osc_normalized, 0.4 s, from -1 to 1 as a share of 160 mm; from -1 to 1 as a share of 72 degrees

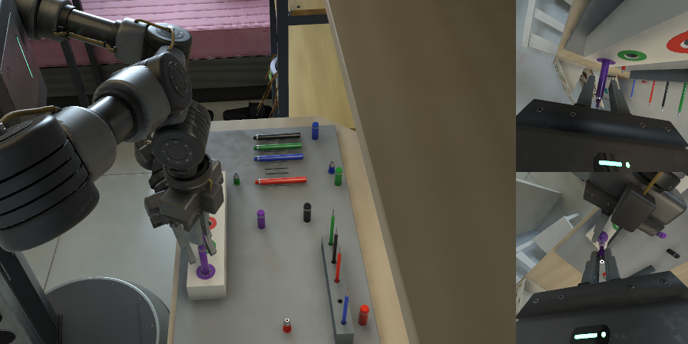R 397 -358 1056, 0 0 -100, 61 79 0, 11. L 394 -348 993, 21 -85 -49, 97 23 0, 26. Base. Camera 382 -942 1742, 14 70 -70, 97 -24 -4

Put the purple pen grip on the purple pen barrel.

[0.003, -0.004, -0.031, 0.000, 0.000, 0.000, 1.00, 0.000, 0.000, 0.000, 0.000, 0.000, 0.000, 0.52, 0.000, 0.000, 0.000]
